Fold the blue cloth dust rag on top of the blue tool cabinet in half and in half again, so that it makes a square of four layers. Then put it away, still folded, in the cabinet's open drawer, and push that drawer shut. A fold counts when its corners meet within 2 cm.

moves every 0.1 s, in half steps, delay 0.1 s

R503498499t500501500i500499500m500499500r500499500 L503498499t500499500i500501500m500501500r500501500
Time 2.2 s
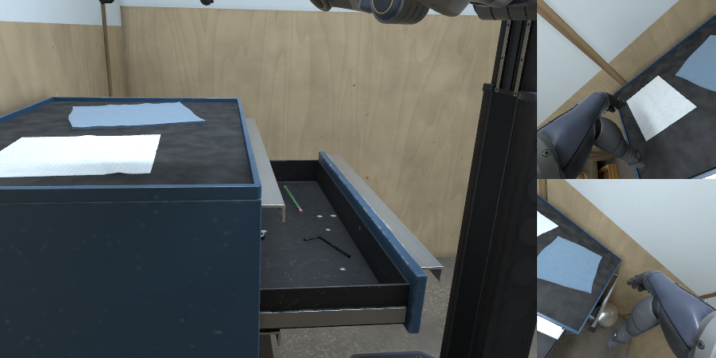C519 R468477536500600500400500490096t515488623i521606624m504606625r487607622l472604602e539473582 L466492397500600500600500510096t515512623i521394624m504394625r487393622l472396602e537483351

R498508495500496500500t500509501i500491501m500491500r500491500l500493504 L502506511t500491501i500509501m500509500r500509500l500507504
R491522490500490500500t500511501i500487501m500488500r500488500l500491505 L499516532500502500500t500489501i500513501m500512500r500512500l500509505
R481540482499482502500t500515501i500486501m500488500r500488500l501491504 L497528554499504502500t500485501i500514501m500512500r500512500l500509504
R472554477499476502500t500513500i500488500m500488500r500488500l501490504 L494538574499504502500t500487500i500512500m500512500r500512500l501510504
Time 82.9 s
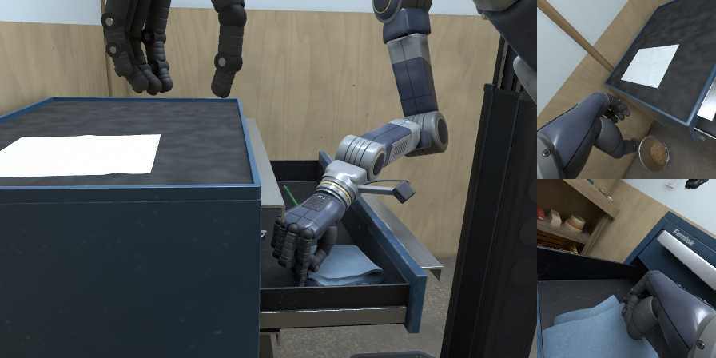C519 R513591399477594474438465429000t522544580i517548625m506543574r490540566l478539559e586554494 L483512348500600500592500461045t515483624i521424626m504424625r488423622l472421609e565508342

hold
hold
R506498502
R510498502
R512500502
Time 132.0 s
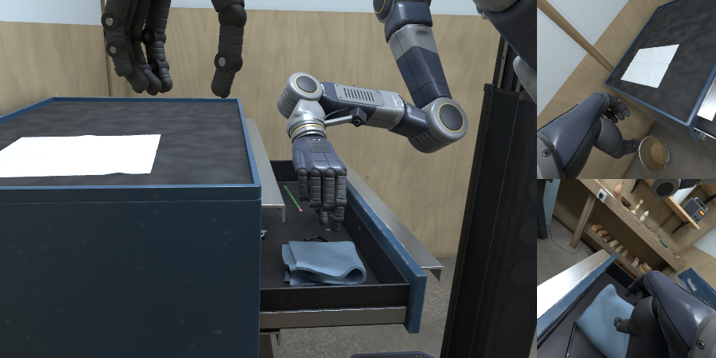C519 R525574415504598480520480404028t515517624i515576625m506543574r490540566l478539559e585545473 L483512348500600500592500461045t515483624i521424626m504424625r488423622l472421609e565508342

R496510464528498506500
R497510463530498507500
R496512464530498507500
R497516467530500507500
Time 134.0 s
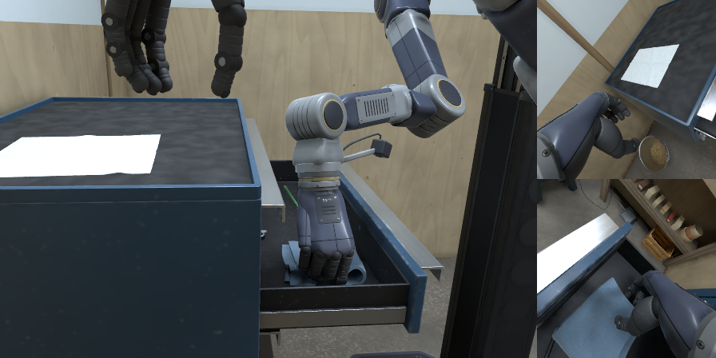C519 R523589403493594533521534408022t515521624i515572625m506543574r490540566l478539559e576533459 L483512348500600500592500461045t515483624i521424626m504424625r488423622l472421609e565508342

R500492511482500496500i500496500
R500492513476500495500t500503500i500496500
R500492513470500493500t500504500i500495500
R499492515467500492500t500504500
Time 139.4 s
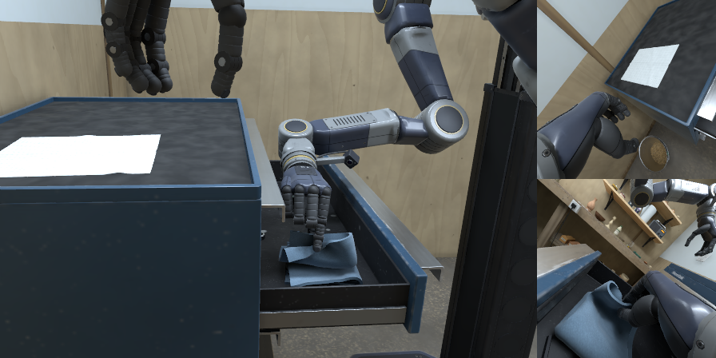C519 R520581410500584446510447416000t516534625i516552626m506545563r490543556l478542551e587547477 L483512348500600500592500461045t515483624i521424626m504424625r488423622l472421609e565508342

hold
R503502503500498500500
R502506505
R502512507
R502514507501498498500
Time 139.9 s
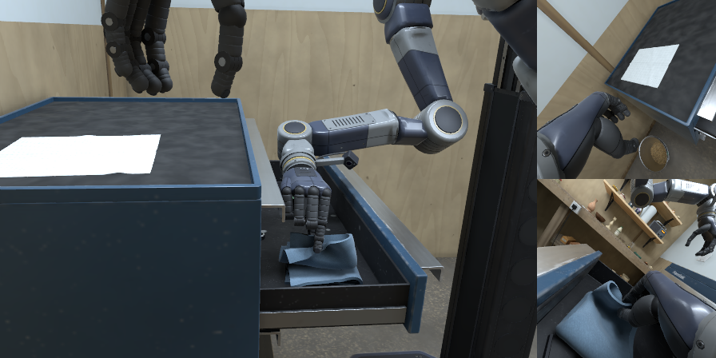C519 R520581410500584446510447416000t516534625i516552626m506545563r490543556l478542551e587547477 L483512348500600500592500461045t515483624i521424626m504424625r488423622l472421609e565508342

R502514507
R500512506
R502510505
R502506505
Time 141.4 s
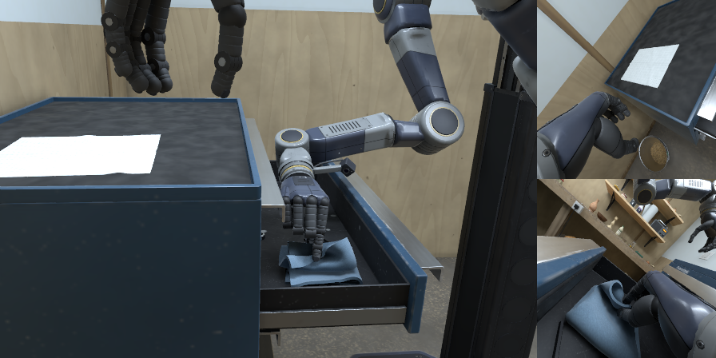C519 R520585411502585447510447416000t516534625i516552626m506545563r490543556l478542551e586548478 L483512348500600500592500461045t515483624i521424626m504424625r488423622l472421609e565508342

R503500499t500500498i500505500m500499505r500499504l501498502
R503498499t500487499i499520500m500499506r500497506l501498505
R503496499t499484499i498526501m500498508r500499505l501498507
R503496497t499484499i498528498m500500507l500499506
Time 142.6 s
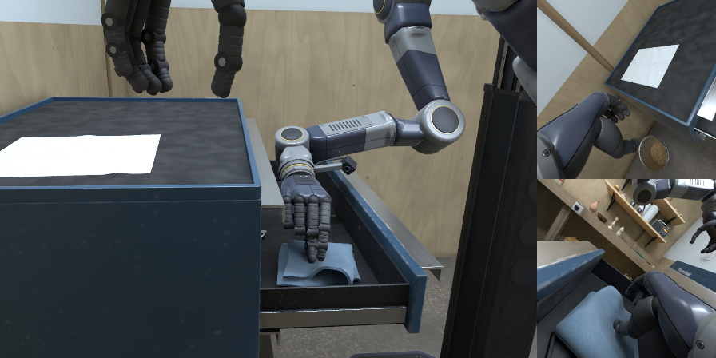C519 R520584408503585447511447416033t515513624i515578625m507544574r490541565l479539560e585547476 L483512348500600500592500461045t515483624i521424626m504424625r488423622l472421609e565508342

R503492497
R503486497503500499500t500502500
R502476501505500498500t500503500
R505466508510496497500
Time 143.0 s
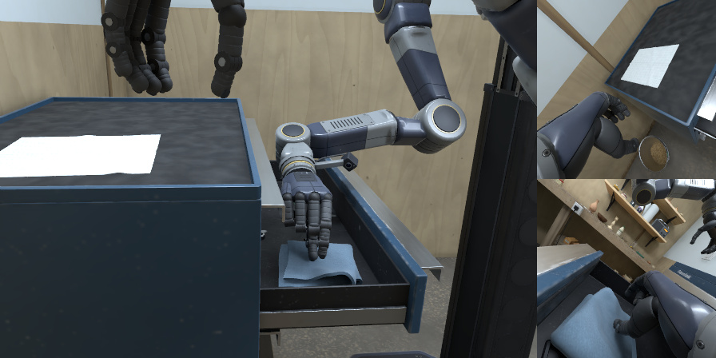C519 R521582407504586449510448415032t515514624i515578625m507544574r490541566l479539560e585546476 L483512348500600500592500461045t515483624i521424626m504424625r488423622l472421609e565508342

R508460518514494497500
R510466529520494499500
R512476536521492501500
R513484539518492502500
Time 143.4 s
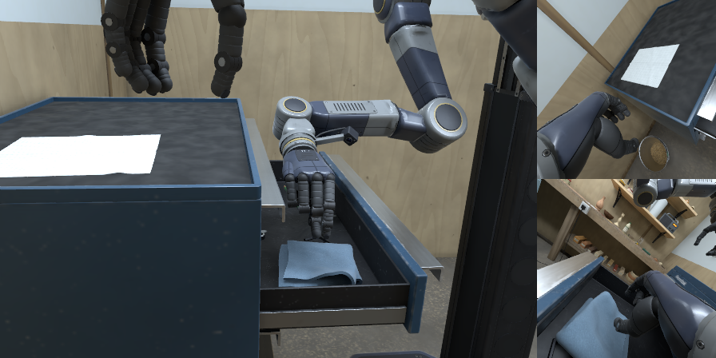C519 R522575412506591459513459410030t515516624i515578625m507544574r490541566l479539560e585546474 L483512348500600500592500461045t515483624i521424626m504424625r488423622l472421609e565508342

R512488536516492504500
R510492529512494502500
R508494520508496501500
R505498510
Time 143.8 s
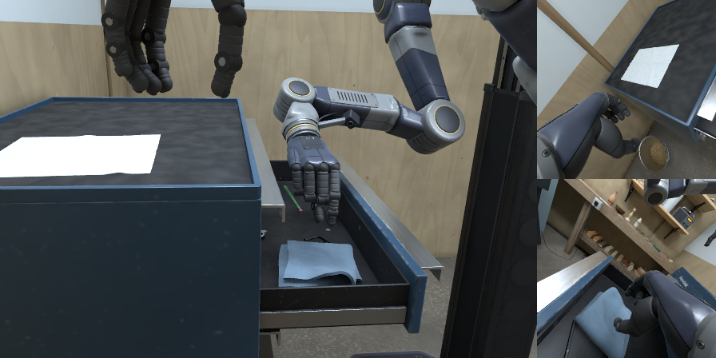C519 R524573419506595469518469407030t515516624i515578625m507544574r490541566l479539560e585547476 L483512348500600500592500461045t515483624i521424626m504424625r488423622l472421609e565508342

R502498505
R501498503502500501500
hold
R502500501500500500500
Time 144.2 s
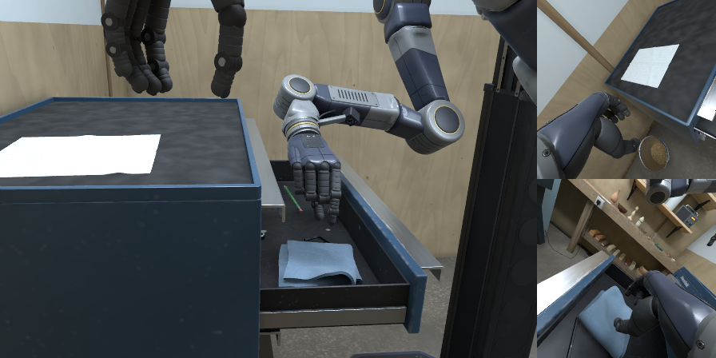C519 R524572420506596471519471406030t515516624i515578625m507544574r490541566l479539560e585547476 L483512348500600500592500461045t515483624i521424626m504424625r488423622l472421609e565508342

hold
R501502492506502502500
R501506479516504504500
R500510466524504505500
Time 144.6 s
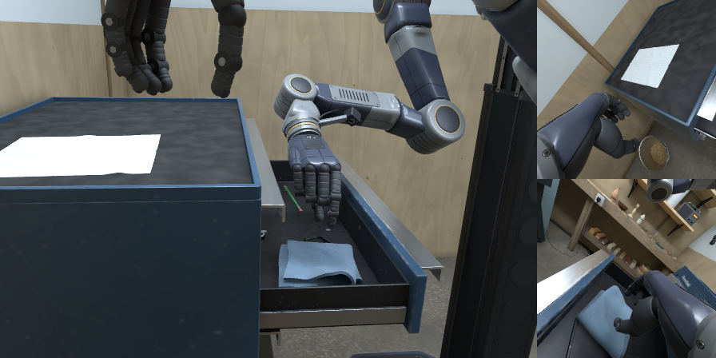C519 R524573419505597475518474405030t515516624i515578625m507544574r490541566l479539560e585546476 L483512348500600500592500461045t515483624i521424626m504424625r488423622l472421609e565508342

R499510457530506507500
R498512454531508507500
R498512454531508507500
R497514456531508507500
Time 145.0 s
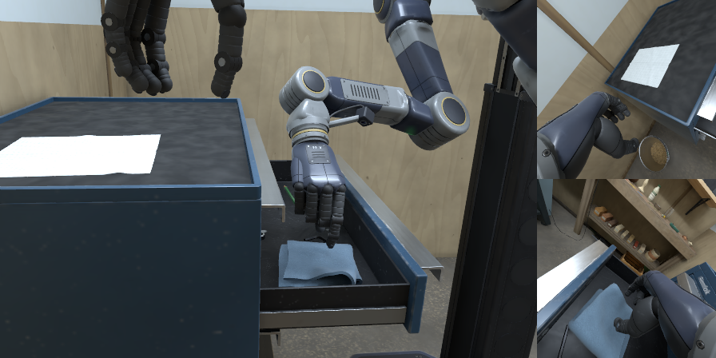C519 R523576410501600497514497401030t515516624i515578625m507544574r490541566l479539560e584542470 L483512348500600500592500461045t515483624i521424626m504424625r488423622l472421609e565508342

R498518459531508509500
R495526466530508507500
R496532477526506505500
R497534486520504503500
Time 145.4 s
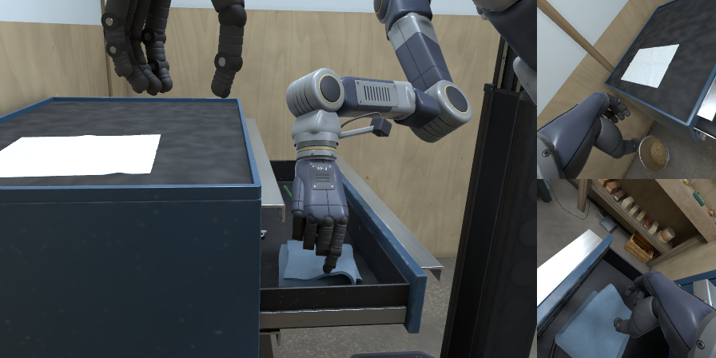C519 R522581402496598520508521402030t515516624i515578625m507544574r490541566l479539560e581536462 L483512348500600500592500461045t515483624i521424626m504424625r488423622l472421609e565508342

R498532493512502502500
R499524497504502501500
R502520501
R501514503
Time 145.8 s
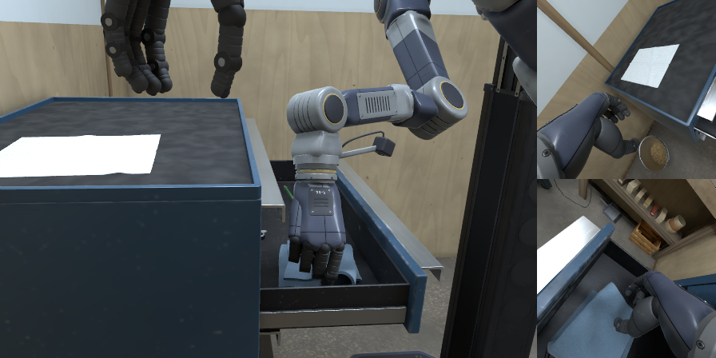C519 R521588401496596528506529404030t515516624i515578625m507544574r490541566l479539560e577534460 L483512348500600500592500461045t515483624i521424626m504424625r488423622l472421609e565508342

R501508503
hold
hold
hold
R502500505506500500500t500505500i500495500
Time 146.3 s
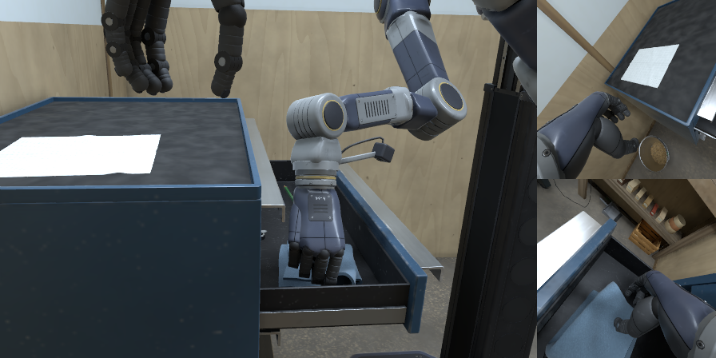C519 R521590401496596528506528404030t515516624i515577625m507544574r490541566l479539560e577535461 L483512348500600500592500461045t515483624i521424626m504424625r488423622l472421609e565508342

R503500510512500502500
R503500510514500503500i500495500
R503500510510500502500t500504500i500495500
R501498509498500499500t500504500i500495500
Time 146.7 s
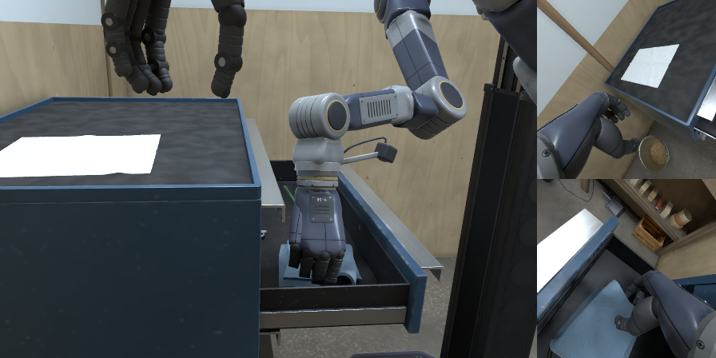C519 R521589402494593535505535407023t515520624i515572625m507544574r490541566l479539560e577534459 L483512348500600500592500461045t515483624i521424626m504424625r488423622l472421609e565508342

R500494511487500500500i500495500
R502492511477500498500t500504500i500495500
R501490513471500498500t500504500i500495500
R501492515467500498500t500504500i500495500e517528534
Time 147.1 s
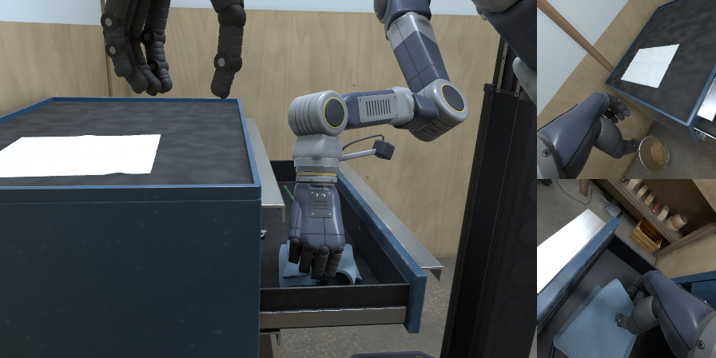C519 R521589404495596527506527404016t515524624i515567625m507544574r490541566l479539560e579536462 L483512348500600500592500461045t515483624i521424626m504424625r488423622l472421609e565508342

R501492515465500498500t500504500i501495500e516530538
R501494515463500497500t500504500i501495500
R501494515463500497500t500504500i501495500
R501496515463500497500t500504500i500495500
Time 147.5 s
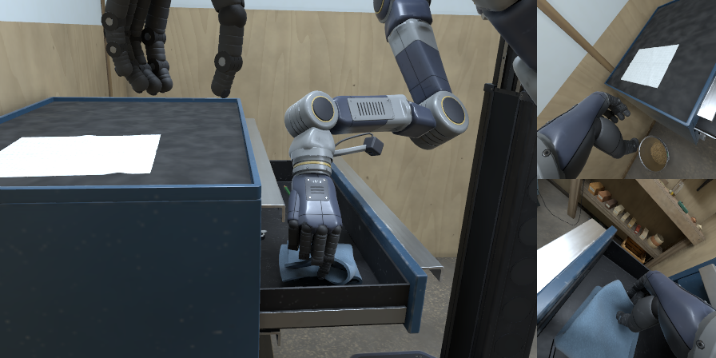C519 R521587405497600501506501400009t515529624i516561626m507544574r490541566l479539560e583543470 L483512348500600500592500461045t515483624i521424626m504424625r488423622l472421609e565508342

R499498515462500499500t500505500i500495500
R500498513465500498500t500505500i501494500
R501498509467500498500t500506500i501494500
R502500507475500499500t500506500i501493499
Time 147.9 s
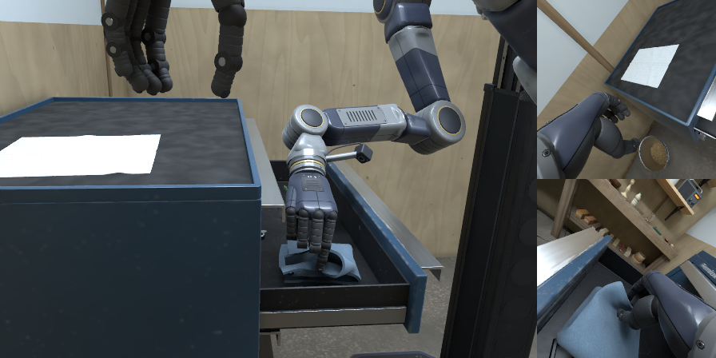C519 R521587407499596474506474404003t515532625i516557626m507544574r490541566l479539560e586548478 L483512348500600500592500461045t515483624i521424626m504424625r488423622l472421609e565508342

R500500504485500499500t500507499i501491498
Rt500509499
R502500501498500499500t500508498
Rt501512496i502488496m500500498r500500498l500500498
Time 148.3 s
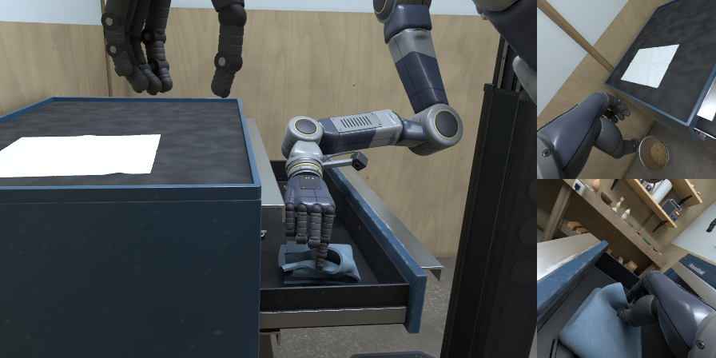C519 R521586407499592462506462408000t515534626i516555626m507544574r490541566l479539560e586549481 L483512348500600500592500461045t515483624i521424626m504424625r488423622l472421609e565508342

Rt501517494i503483494m500500497r500500497l501500497
R503498503498500499500r500500498l501500498
R503498503494500500500t500511496i501490496
R503500503489502500500t500500498i499504499m500500501r500500502l500500501
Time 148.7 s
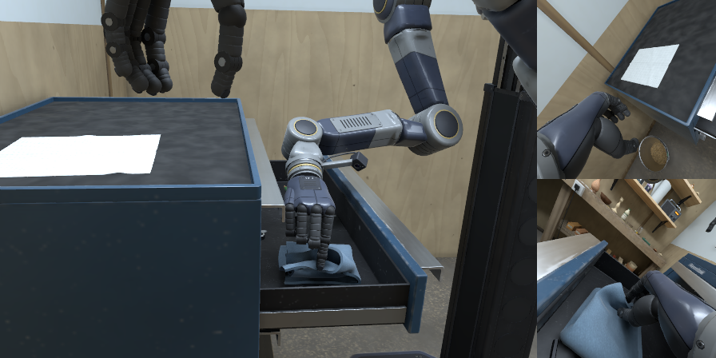C519 R521586407499592461506461408000t516535625i517554626m507544572r490541563l479539557e586549481 L483512348500600500592500461045t515483624i521424626m504424625r488423622l472421609e565508342

R501500503487502500500t499493499i497515500m500500503l500500502
R501498503485500499500t500491500i499513499
R502498501490500498500t500491500i499512499r500500501
R502498501494500500500i500504499
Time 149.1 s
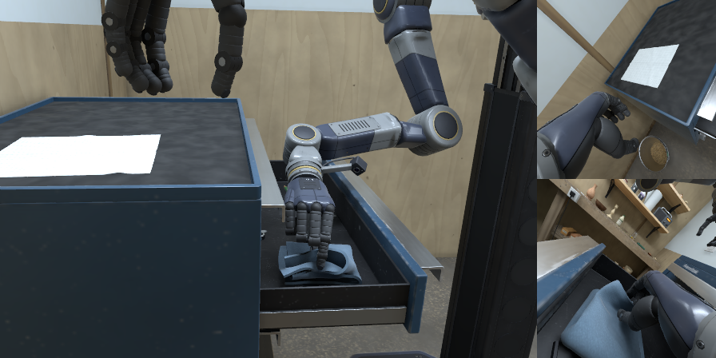C519 R521586407500588453505453412009t515530624i515565626m507544574r490541565l479539559e587550483 L483512348500600500592500461045t515483624i521424626m504424625r488423622l472421609e565508342

R501496498i499500500
R501496498i500498500
Rt500504500
R502498501t501509499i501495499m500500498r500500498l500500499
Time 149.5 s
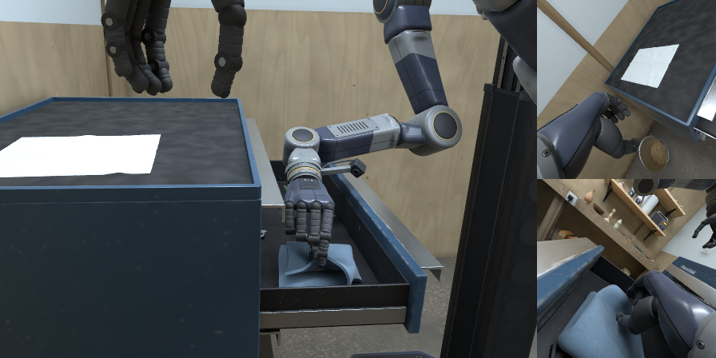C519 R521586406500587450505450413016t515525624i515568625m507544574r490540566l479539559e587550483 L483512348500600500592500461045t515483624i521424626m504424625r488423622l472421609e565508342

Rt501513498i501491498m500500497r500500497l500500497
Rt501511498m500500497
Rt500505499i500496499m500500497r500500497
Rt499490502i499507502m499500502r500500502l500500502
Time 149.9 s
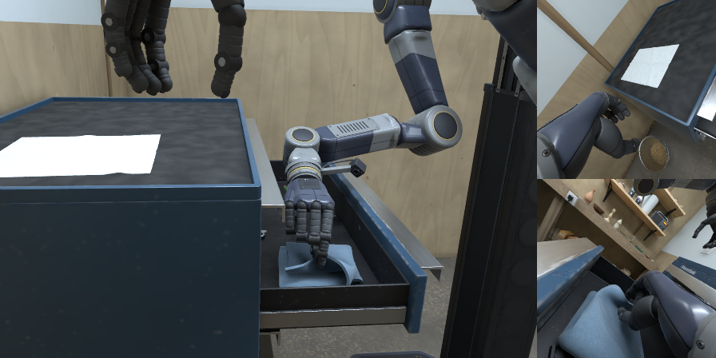C519 R521586406500587450505451413001t516537622i516561624m507544572r490540563l479539557e587550483 L483512348500600500592500461045t515483624i521424626m504424625r488423622l472421609e565508342

Rt499486502i499510502l500500502
R502498501t499484502i499512502r500500502
R501496498r500500502l500500502
R501494496t500493500m500500501
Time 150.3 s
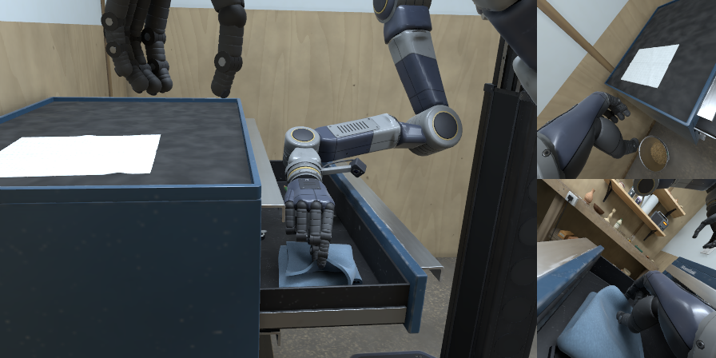C519 R521585406500587450505450413015t515526624i515569625m506544574r490540565l479539558e587550483 L483512348500600500592500461045t515483624i521424626m504424625r488423622l472421609e565508342

R502494494504500500500
R503492492513500500500t500497500
R505490491519500501500
R507492488525500501500
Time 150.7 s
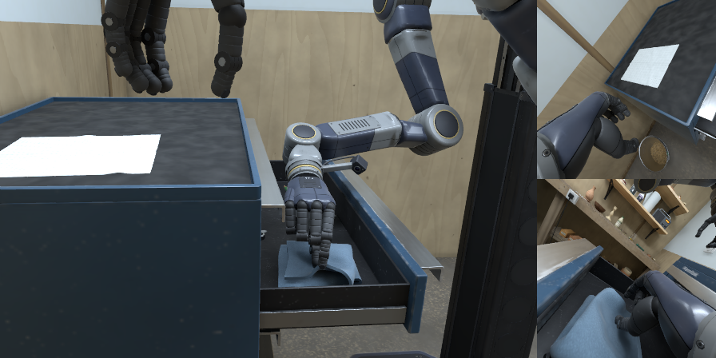C519 R521584405500589454505454411023t515520624i515573626m506544574r490540566l478539560e586549481 L483512348500600500592500461045t515483624i521424626m504424625r488423622l472421609e565508342

R506496483531500503500t500501500
R505500481535500502500
R507504481535500502500
R506504485535500502500
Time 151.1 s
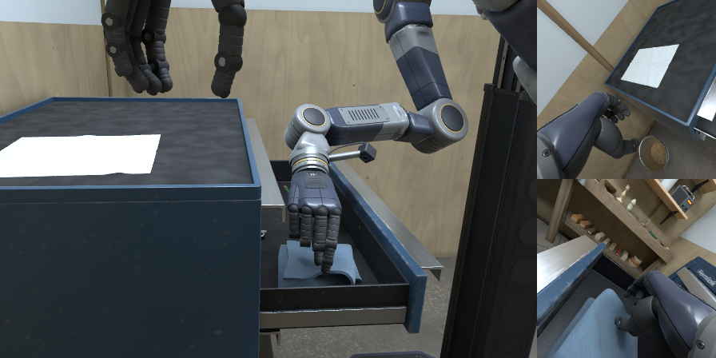C519 R522584402499597475505475403024t515520624i515573626m506544574r490540566l478539560e586545474 L483512348500600500592500461045t515483624i521424626m504424625r488423622l472421609e565508342

R504504489531500503500
R503502492525500503500
R503502497518500502500
hold
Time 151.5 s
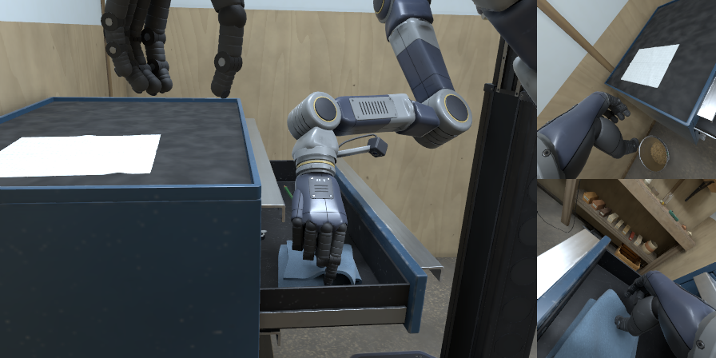C519 R523586399497600500505500400023t515520624i515573626m506544574r490540566l478539560e583540466 L483512348500600500592500461045t515483624i521424626m504424625r488423622l472421609e565508342

hold
R502498501500500500500
hold
hold
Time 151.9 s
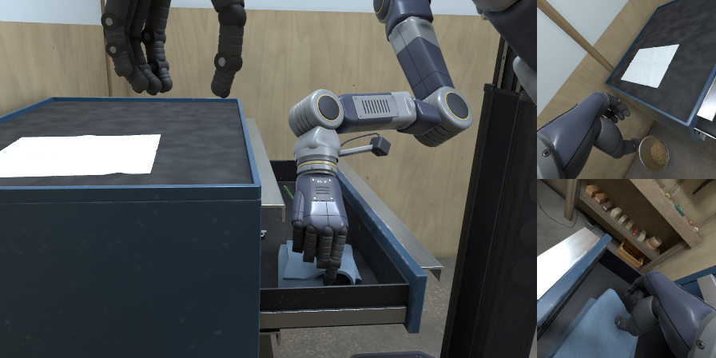C519 R523586400497600502505503400023t515520624i515573626m506544574r490540566l478539560e583540466 L483512348500600500592500461045t515483624i521424626m504424625r488423622l472421609e565508342

R502504501513498500500
R502512501525498501500
R502516501529500502500
R502516501527500502500
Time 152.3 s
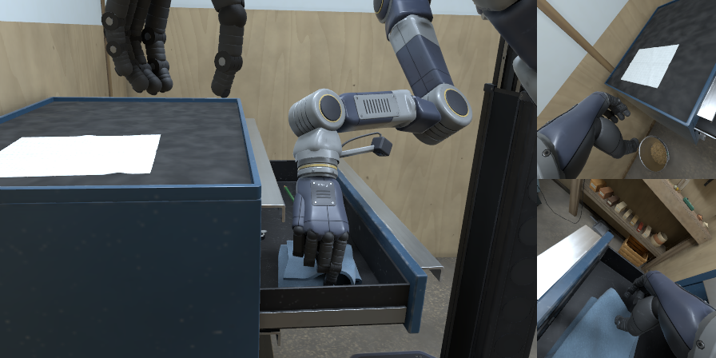C519 R523587400497599512506512401023t515520624i515573626m506544574r490540566l478539560e581538464 L483512348500600500592500461045t515483624i521424626m504424625r488423622l472421609e565508342

R501512503519500501500
R500508504510500502500
hold
hold
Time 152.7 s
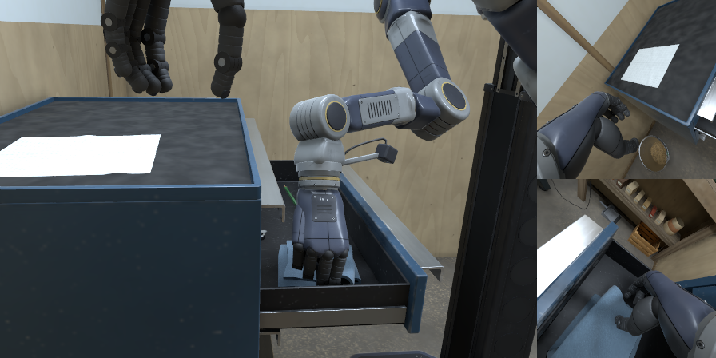C519 R523590400496596526506527404023t515520624i515573626m506544574r490540566l478539560e579535461 L483512348500600500592500461045t515483624i521424626m504424625r488423622l472421609e565508342

Ri500501499
hold
Rt500504500i500494500
R502500505502500501500t500505500i500496500
R504500508
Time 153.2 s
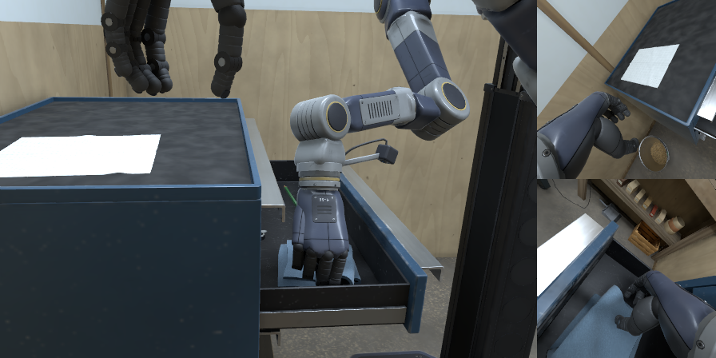C519 R522590400496596527506527404021t515522624i515571625m506544574r490540566l478539560e579535461 L483512348500600500592500461045t515483624i521424626m504424625r488423622l472421609e565508342

R503498510494500500500t500504500i500495500e502512511
R503494510483500500500t501504500
R501492513475500499500t501504500
R501492513467500496500t500504500i500495500
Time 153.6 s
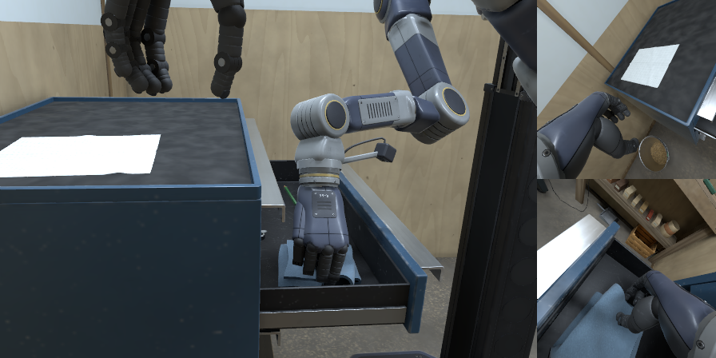C519 R523589402496598517506517402013t515527624i515566626m506544574r490540566l478539560e581539465 L483512348500600500592500461045t515483624i521424626m504424625r488423622l472421609e565508342

R501494515465500498500t500504500i500495500
R501494515462500499500t500504500i500495500
R500496517463500497500t500504500i500494500
R500498517463500497500t500504500i500494500
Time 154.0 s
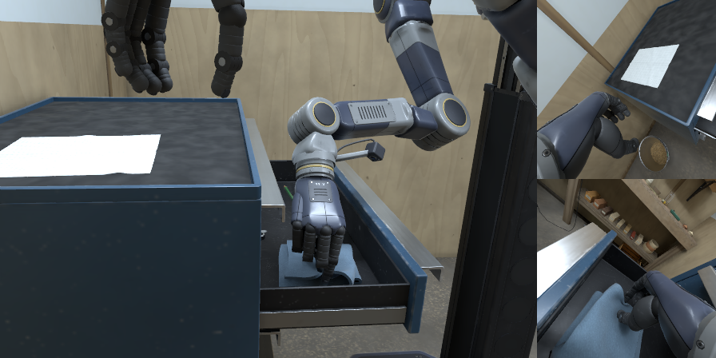C519 R523588404497600493506493400006t515531624i516561626m506544574r490540566l478539560e584543471 L483512348500600500592500461045t515483624i521424626m504424625r488423622l472421609e565508342

R501498515463500497500t500504500i501494500
R500500513465500498500t500504500i501494500
R500500511471500498500t500505500i501494499e499518536
R501500509477500498500t500505500i501493499e498514527
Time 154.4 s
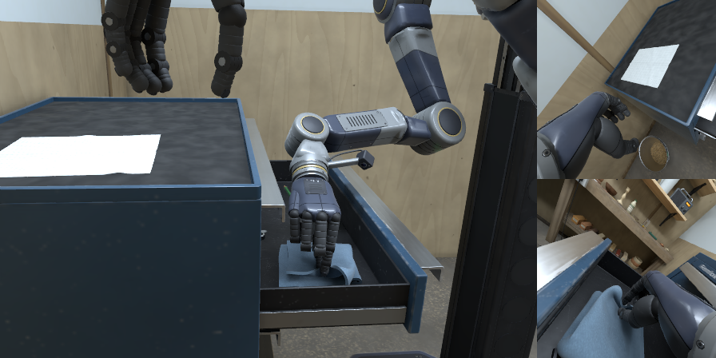C519 R522587405499594467506467406000t515536624i516555626m506544574r490540566l478539560e587548479 L483512348500600500592500461045t515483624i521424626m504424625r488423622l472421609e565508342

R502502505487500500500t500505500i501494498
Rt500506500
Rt500507499
Rl501500499
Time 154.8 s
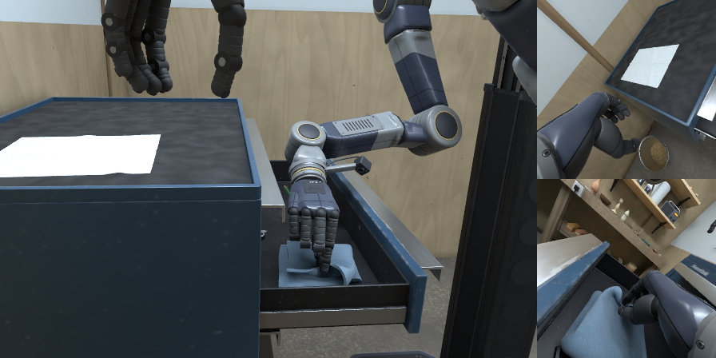C519 R522587406499592460506460409000t515538625i517553626m506544574r490540566l478539560e587550483 L483512348500600500592500461045t515483624i521424626m504424625r488423622l472421609e565508342

Rt501510496i502489496m500500498r500500498l501500498
R501500503498500499500t501512496i502487496m500500497
R500498500t501504497i501495498
R501498498t500491499i499510500m500500501r499500500l500500501
R501496496t500482499i498522500r500500502
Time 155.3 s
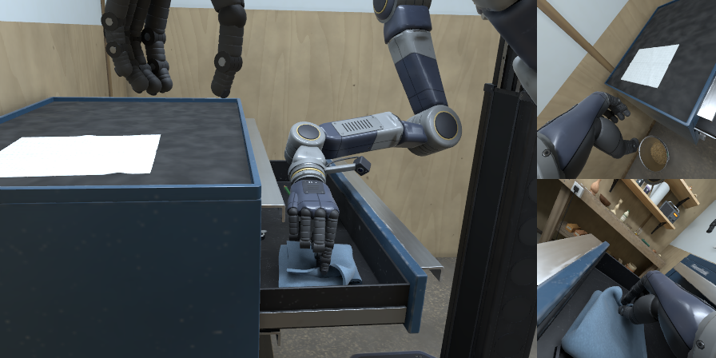C519 R522587406500591459505459409000t515538625i517552626m506544572r490540564l479539558e586550483 L483512348500600500592500461045t515483624i521424626m504424625r488423622l472421609e565508342

R501496496502500501500t500482500i498526500r500500502
R502498494506500500500t500482500i499516499m500500501
R502498494511500500500t500487499i500505499
R503500492519500501500t500489499
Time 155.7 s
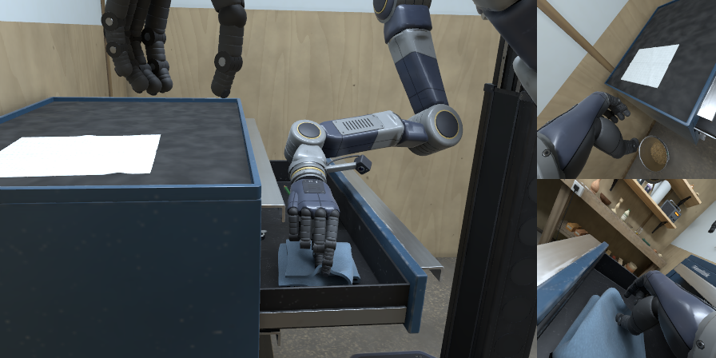C519 R522587404500592461506461408022t515523624i515576626m506544574r490540566l479539559e586549481 L483512348500600500592500461045t515483624i521424626m504424625r488423622l472421609e565508342

R503502491525500503500
R502502488529500502500t500494501
R502502488532500501500
R502502490533500502500t501499501
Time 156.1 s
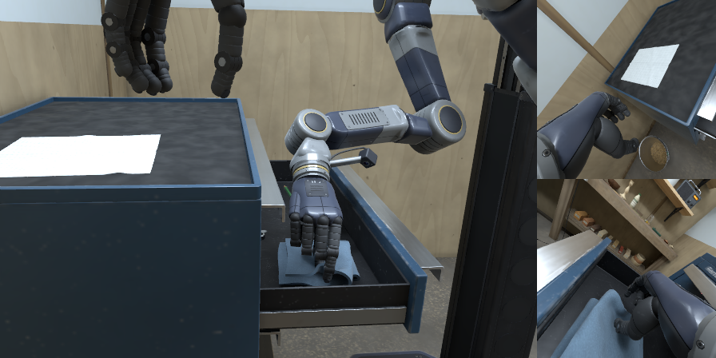C519 R523587403499598478506478403030t515514623i516575625m506544574r490540566l479539559e585546476 L483512348500600500592500461045t515483624i521424626m504424625r488423622l472421609e565508342

R503504491533500502500t501501501
R502506488533500504500t501502501
R502506488533500504500t500503501
R503506491531500503500t500504500
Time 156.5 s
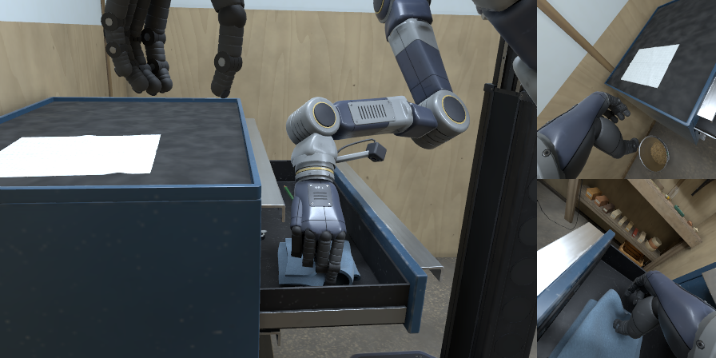C519 R523589401498600503506504400031t515513624i516575625m506544574r490540566l479539559e582541467 L483512348500600500592500461045t515483624i521424626m504424625r488423622l472421609e565508342

R502504494527500502500t500505500
R501502498518500502500
R500502500510500502500t500504500
hold
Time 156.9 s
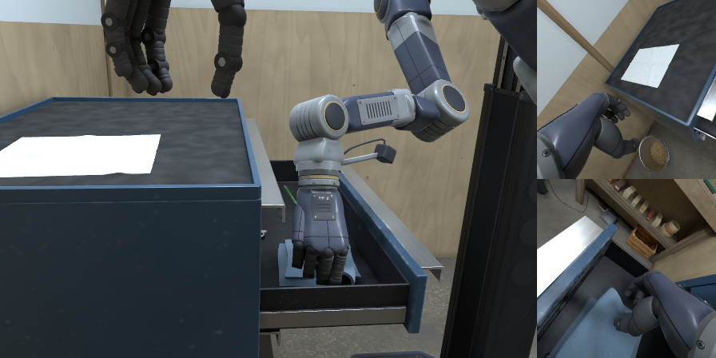C519 R523590400496597523506524403027t515517625i516575625m506544574r490540566l479539559e579536462 L483512348500600500592500461045t515483624i521424626m504424625r488423622l472421609e565508342

R503500503502500501500t500503499
Ri499500500
hold
hold
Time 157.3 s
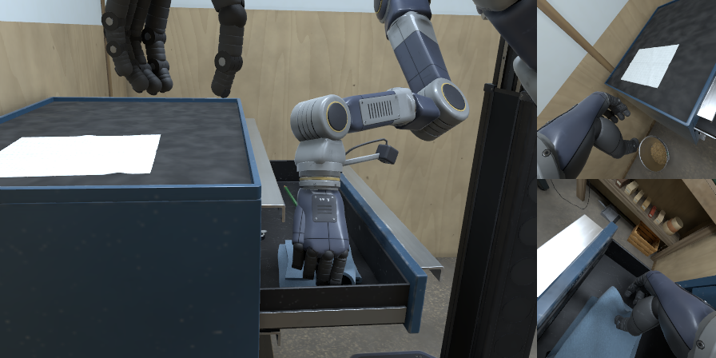C519 R523590400496597526505526404024t515520624i515575625m506544574r490540566l479539559e579535461 L483512348500600500592500461045t515483624i521424626m504424625r488423622l472421609e565508342

R500502504504500501500t500504500i500497500
R502502507508500501500i500496500
R501502509513500500500
R502504507513500500500t500503500i500496500
R502504507513500500500t500503500i500496500
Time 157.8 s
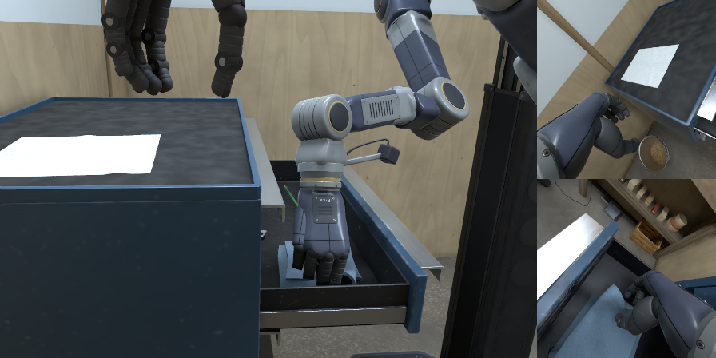C519 R523590401495595530505531405019t515524624i515572625m506544574r490540566l479539559e578534460 L483512348500600500592500461045t515483624i521424626m504424625r488423622l472421609e565508342

R501504509513500500500
R501502509508500501500t500502500i500497500
Ri500499500
Rt500505499i500495499m500500498r500500498l500500499
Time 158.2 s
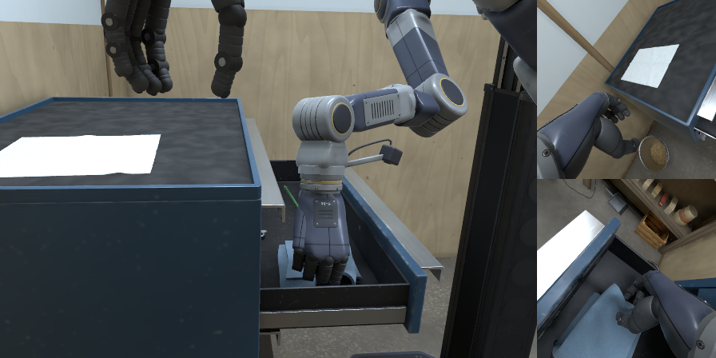C519 R523590402495593537505538408014t515527624i515567625m506544574r490540566l479539559e577533459 L483512348500600500592500461045t515483624i521424626m504424625r488423622l472421609e565508342

Rt500510498i501491498m500500497r500500497l500500497
R501500503498500499500m500500497l501500497
R502498501487498500500t501508498i501493499m500500497r500500497
R503496503477498500500m500500497r500500497l501501498
